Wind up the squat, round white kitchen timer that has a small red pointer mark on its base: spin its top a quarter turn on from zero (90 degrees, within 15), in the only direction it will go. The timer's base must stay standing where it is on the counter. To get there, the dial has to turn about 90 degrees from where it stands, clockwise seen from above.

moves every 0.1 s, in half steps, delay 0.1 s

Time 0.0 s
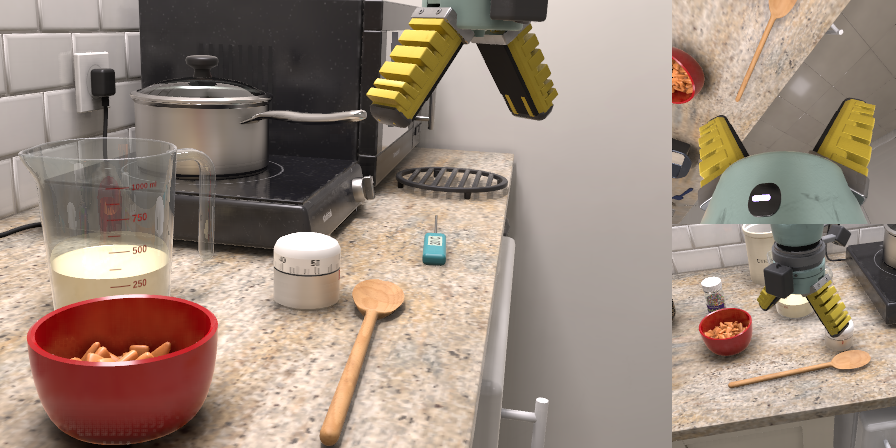C514 R527517386500600500586500551087e559470412

hold
R496500504500492500500
R486500509498480502500e494504506
R473500519496464502500e490508510
R463502526494450504500e483510513
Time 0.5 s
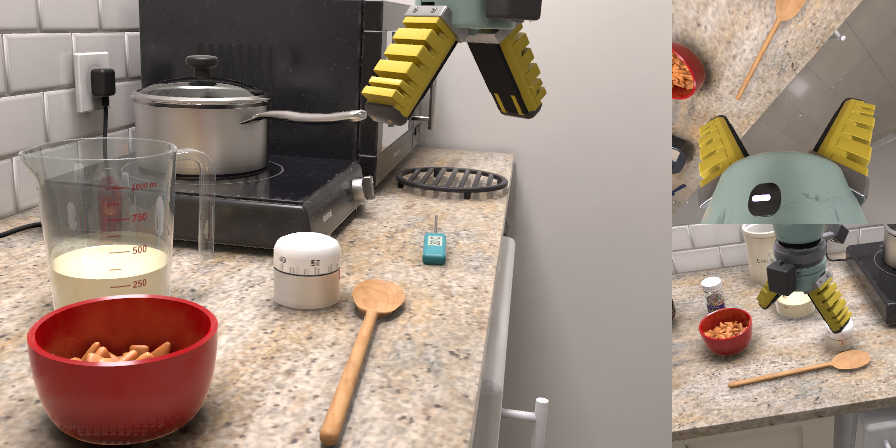C514 R526517387499600499581502559087e558470412

R457504532494440506500e481512519
R456508534494434508500e481512525
R458514538496430510500
R458516542496430510500
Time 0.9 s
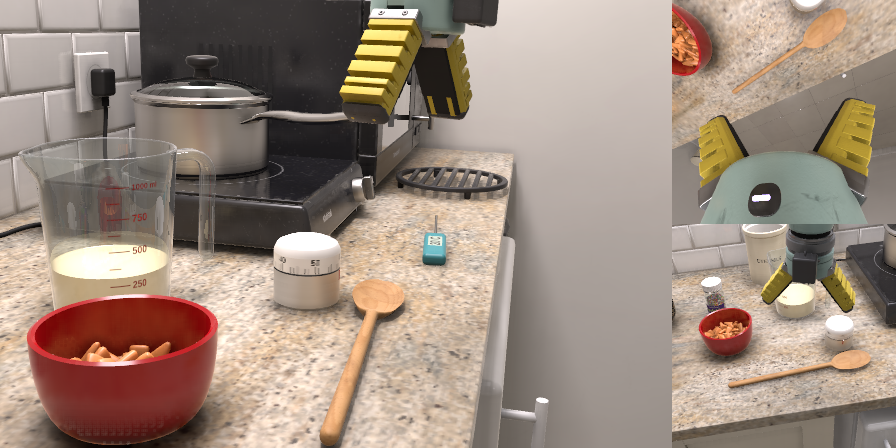C514 R518518394497600493550507586087e554473416

R460520544497430512500e483518529
R460520546499430512500e487522527
R466526547499430512500
R466532549501430512500
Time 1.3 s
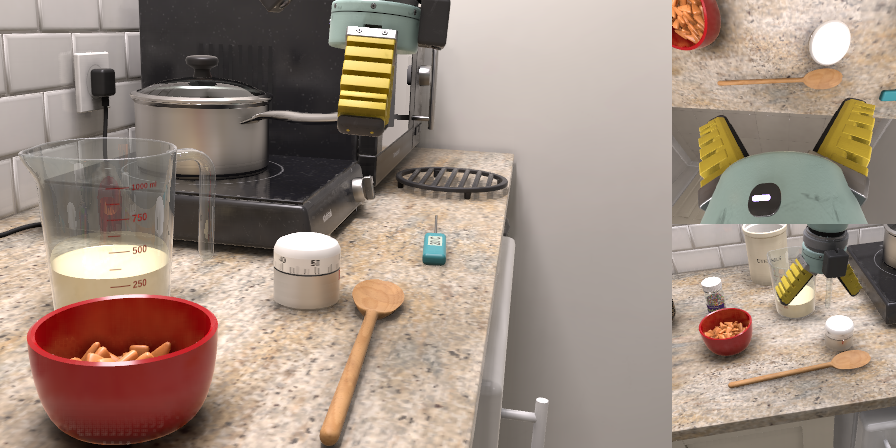C514 R510522403493599490503511599087e551476422

R470540551503432514500
R470544551503430514500
R474548553503434512500
R476548551505438512500
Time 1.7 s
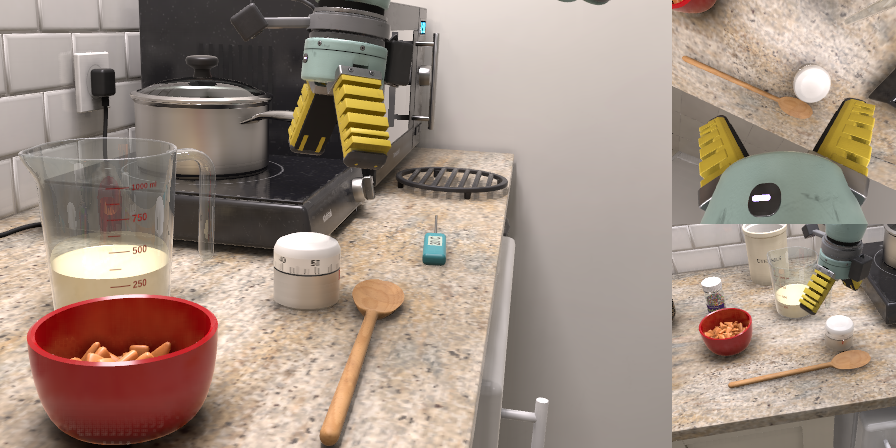C514 R504530413491599488456507590087e548480429

R482542541505448512500
R489532530504462508500
R491520518502478504500
R496510508502490502500
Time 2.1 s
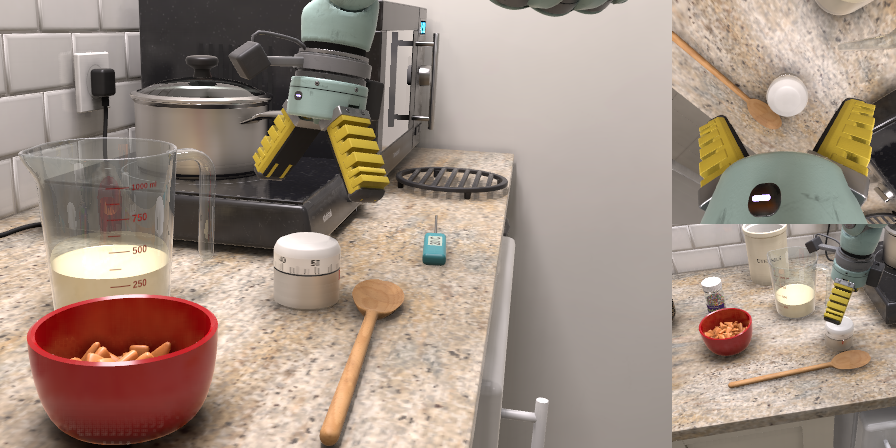C514 R500538420488598487430501571087e547485436

R500504502
hold
R500500500
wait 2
R500518498
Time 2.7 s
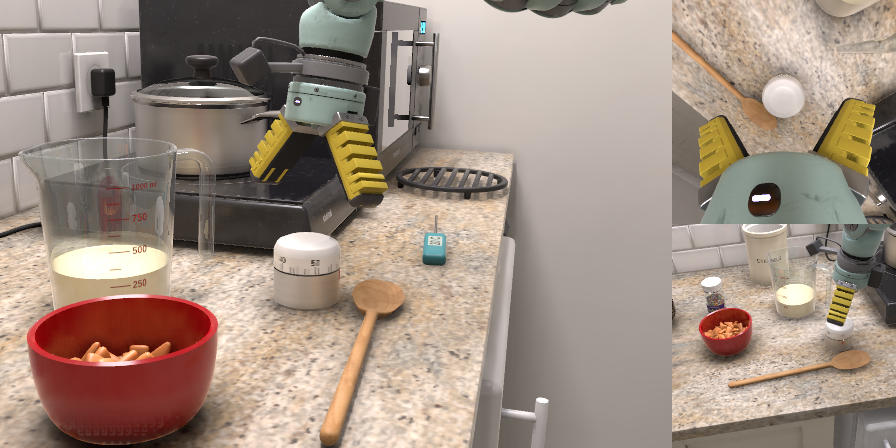C514 R500539421488599488428500569087e546486437

R498536496
R496548494
R494546494
R494538496
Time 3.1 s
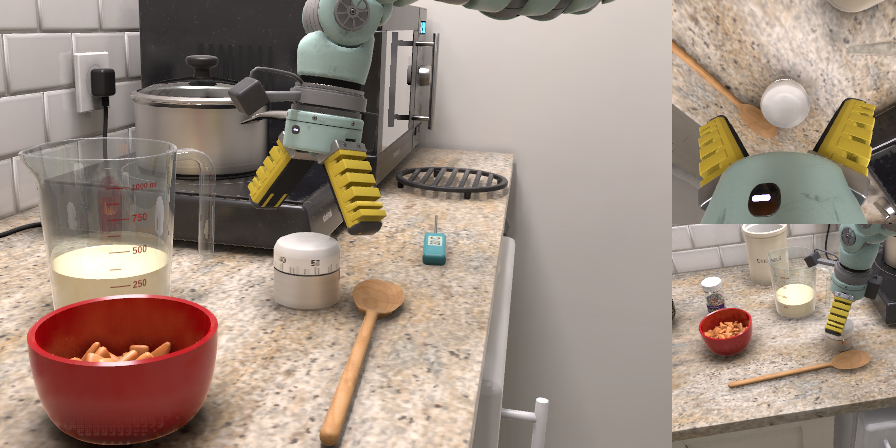C514 R500546420489599488428500569087e545488438

R496528498
R498516498
hold
hold
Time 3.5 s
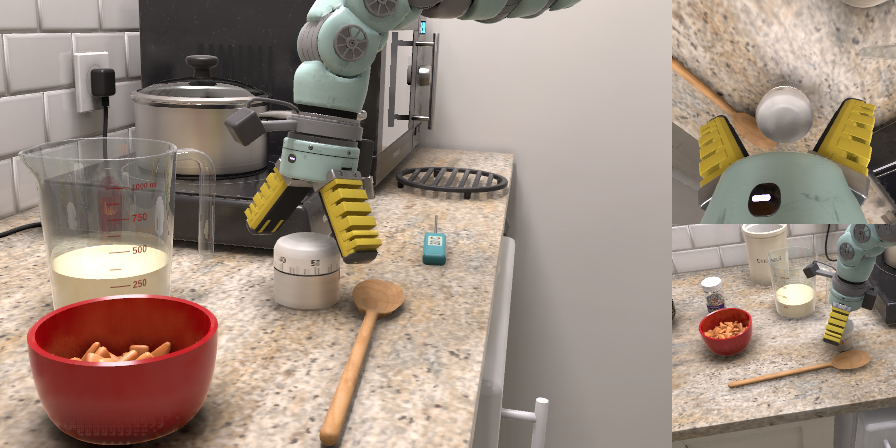C514 R499551420488599488428500569087e542489441

hold
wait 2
R500500500500500500460
R500500500500500500460
R500500500500500500460
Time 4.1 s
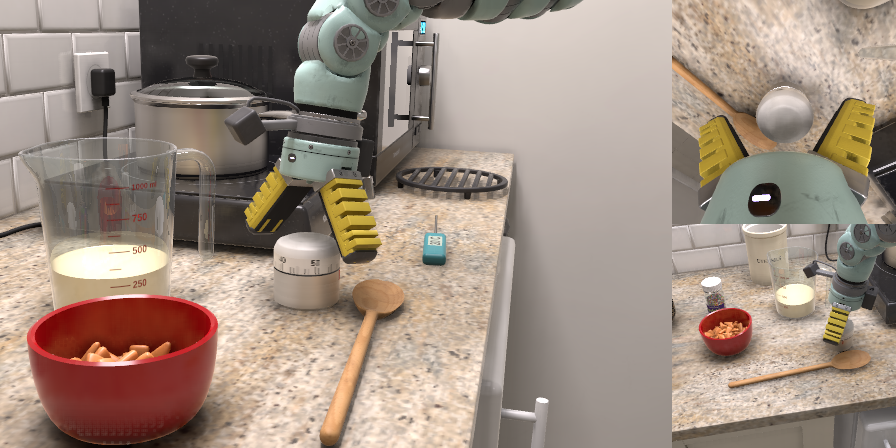C514 R499551420488599488428500569087e543489440

R500500500500500500460
R500500500500500500462
hold
hold
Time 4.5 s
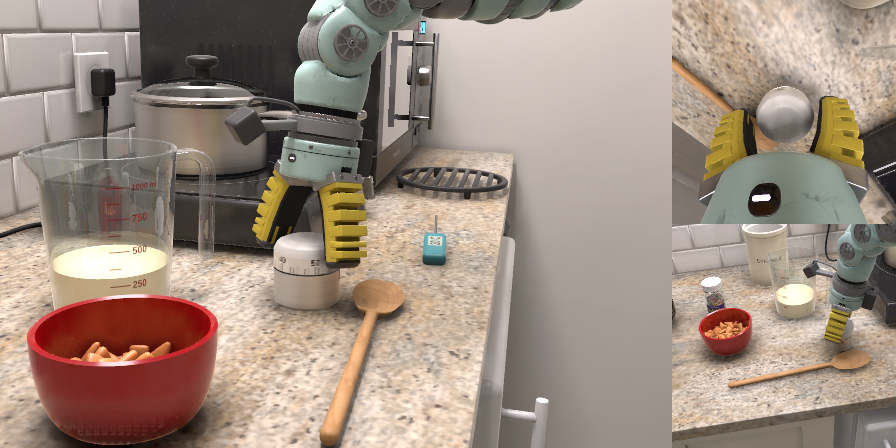C514 R499551420488599488428500569061e543489440

hold
R500504500
R500508500
R500510500
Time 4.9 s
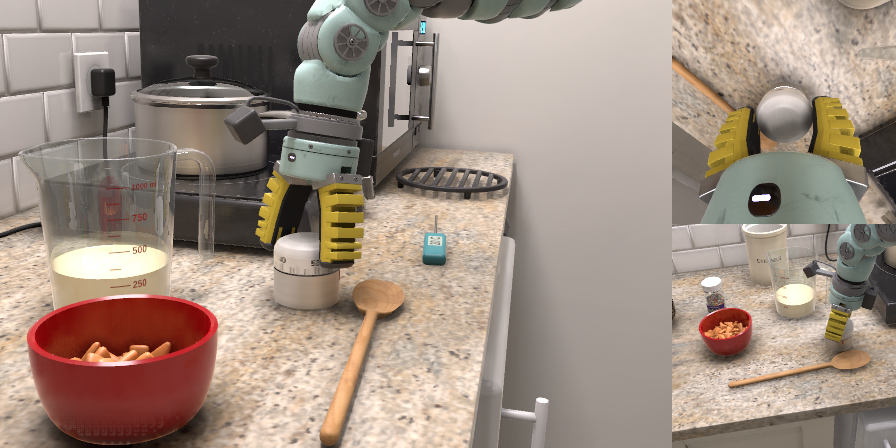C514 R499551420488599488428500569056e543489440

R500512500
hold
hold
R502510500
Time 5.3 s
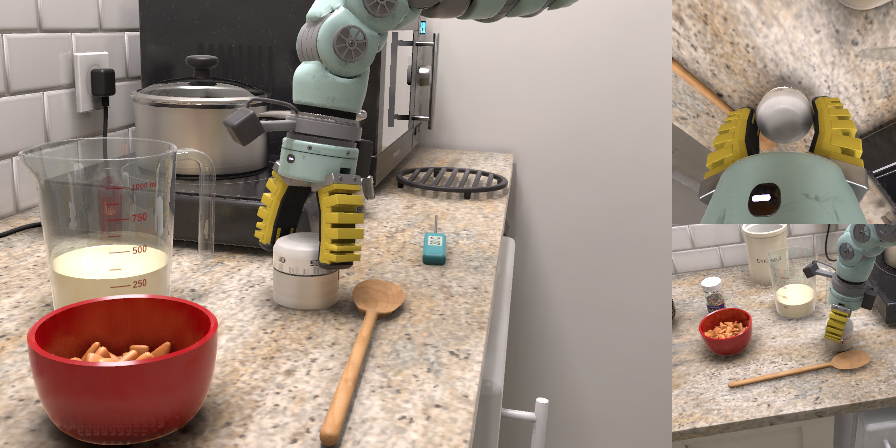C514 R499551420488599488428500569056e542489441

R502512502
R502512502500504500500
R504512502500512500500
R504510502500524500500
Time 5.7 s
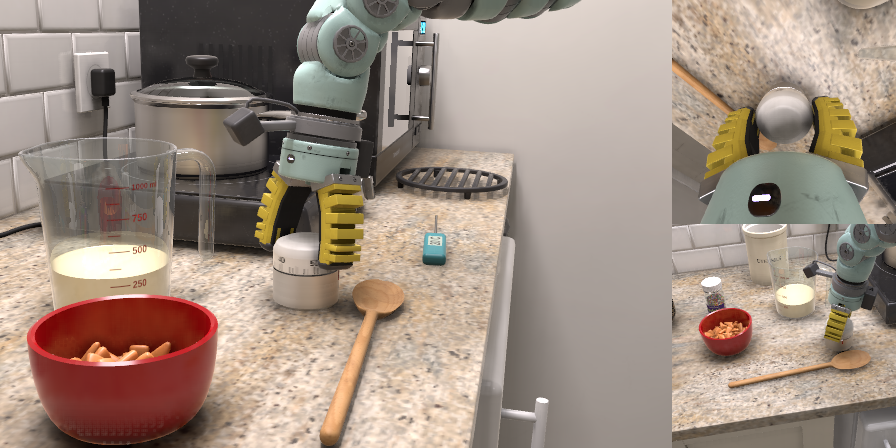C514 R499551420488599488429500570056e542489441

R504510502500534500500
R504512502500540500500
R504512502500542498500
R504512502500544498500
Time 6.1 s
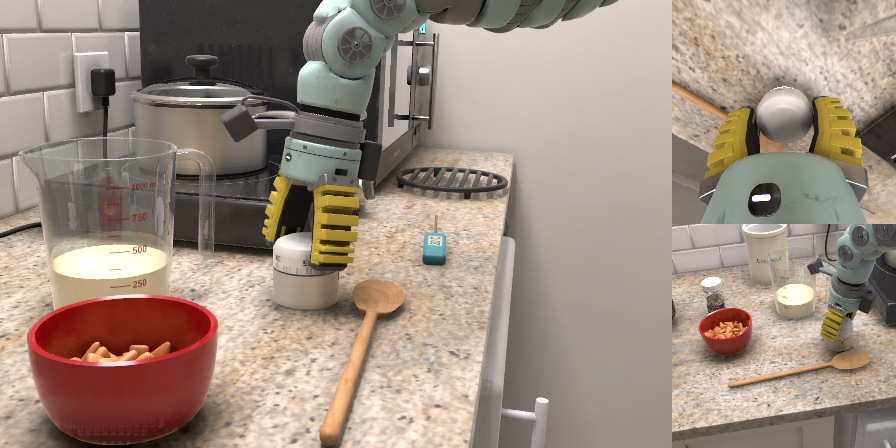C514 R499551420485598491447500585056e545491438

R504512502500544498500
R504512500500544500500
R504514500500542500500
R504512500500542500500
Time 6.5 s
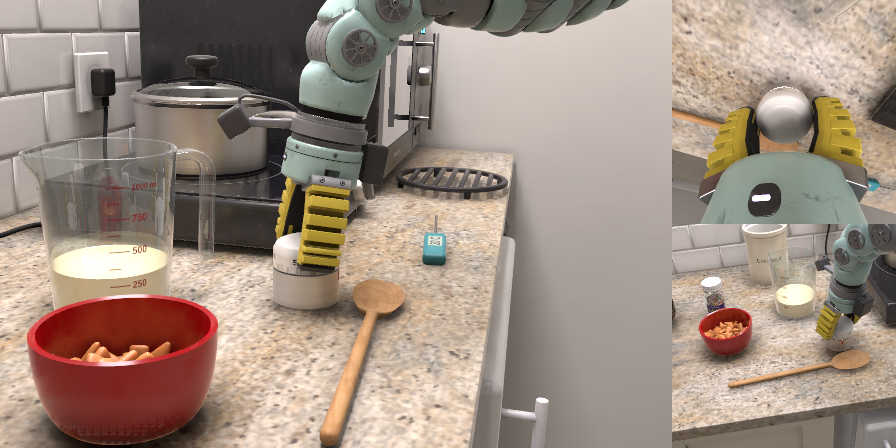C514 R499551420483598495474500597056e546492436

R504512500500542500500
R504512500500544500500
R504512500500544500500
R504512500498544498500
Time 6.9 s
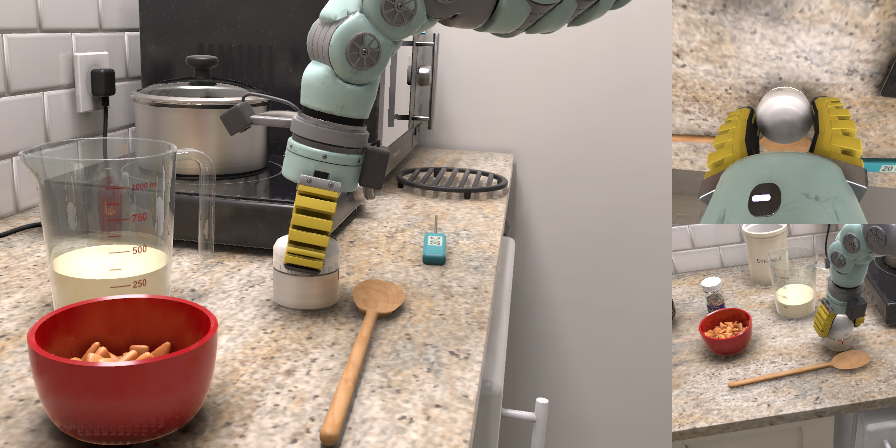C514 R499551420482598501503500600056e546492434

R504512500498544498500
R504514500500542500500
R504514500500542500500
R504512500500544500500
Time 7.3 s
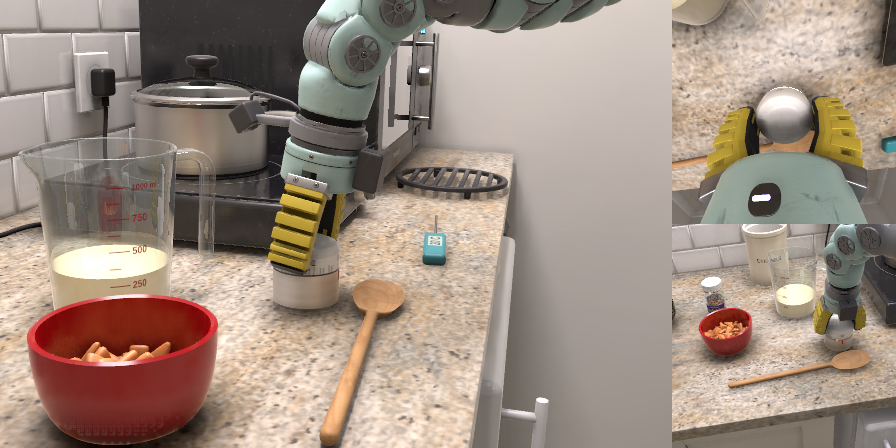C514 R498551420483598506531500595056e545491432

R504512500498544500500
R504512500498544500500
R504512500500542500500
R504512500500538500500
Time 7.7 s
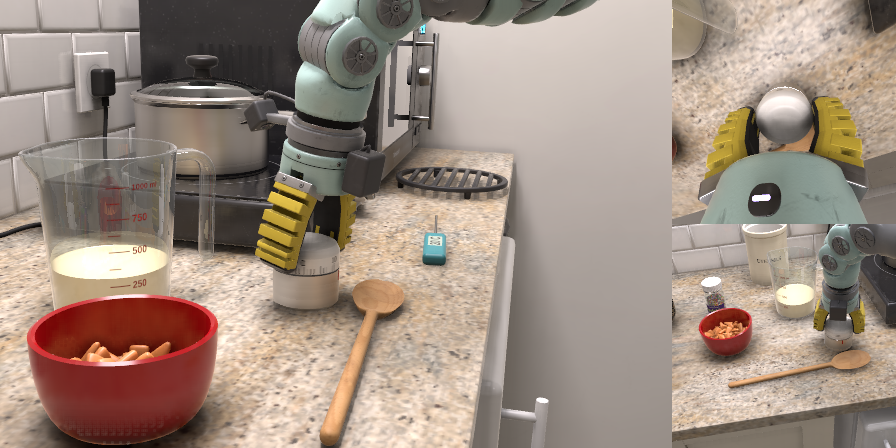C514 R498551420485598510558500582056e543490431

R504512500500532500500
R504512500500522500500
hold
hold
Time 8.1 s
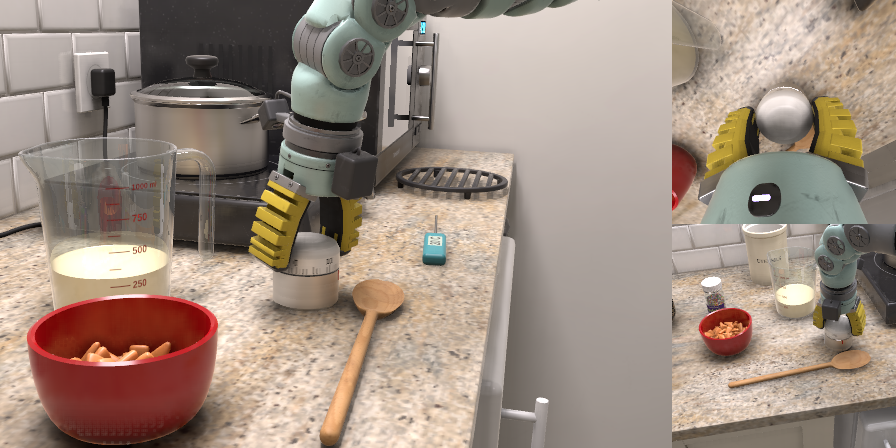C514 R498551420487598513572500569056e541489430

hold
R502504500500500500529
R504508498
R504508498
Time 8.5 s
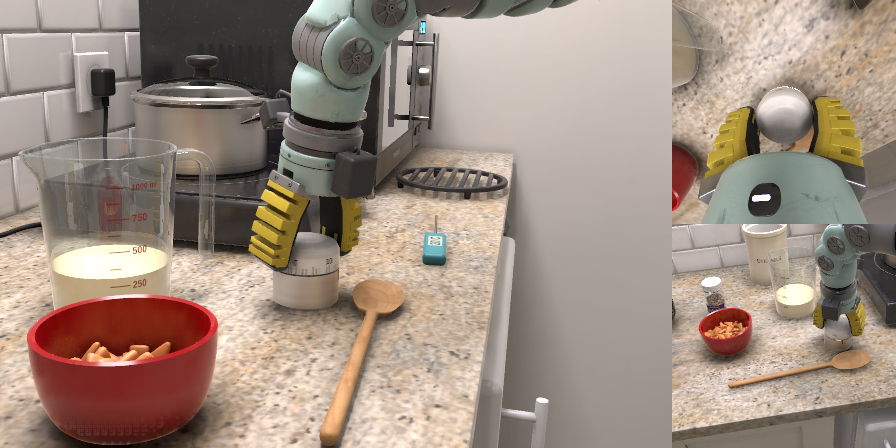C514 R498551420487598512572501569056e541489430

R504506498
R502500500
hold
R500498500
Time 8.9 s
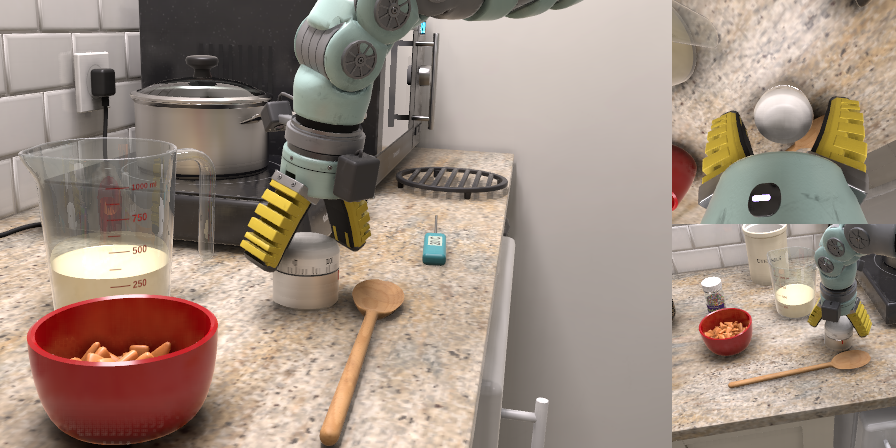C514 R499551420487598513572501569079e542489430

R500496500
R502484500
R504470498
R504454494
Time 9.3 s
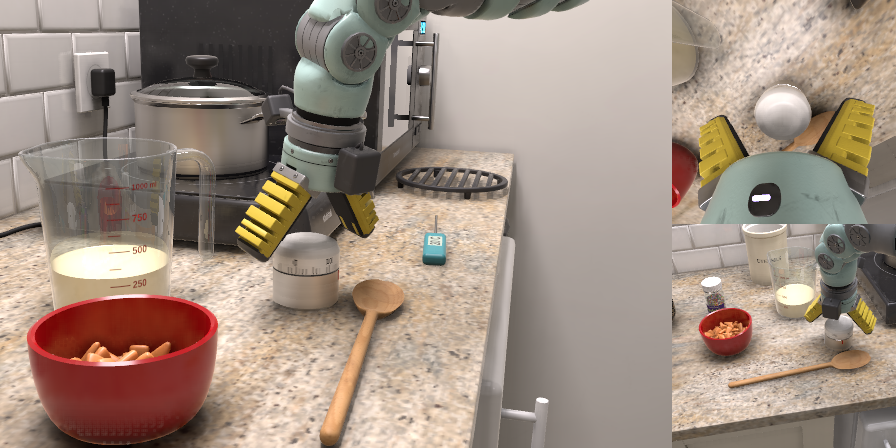C514 R499549420487598513572500569087e542489430

R506440492
R506434490
R506438490500500498500
R504450490
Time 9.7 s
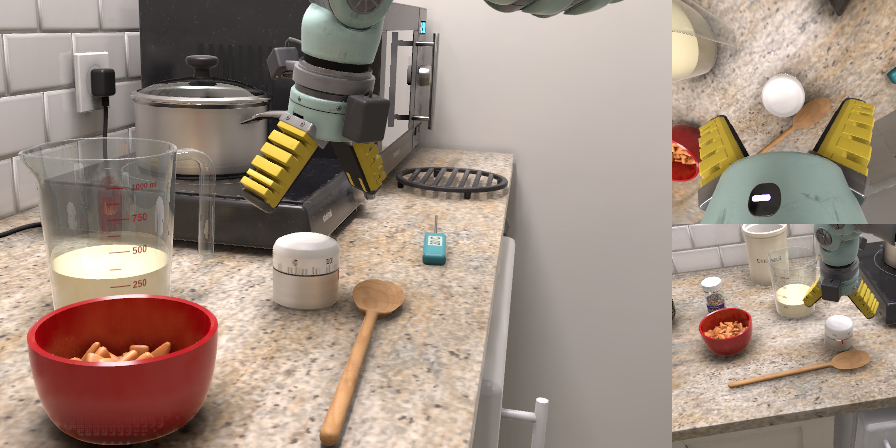C514 R500537419487598512572501569087e545487427

R504466494
R504484496
hold
hold
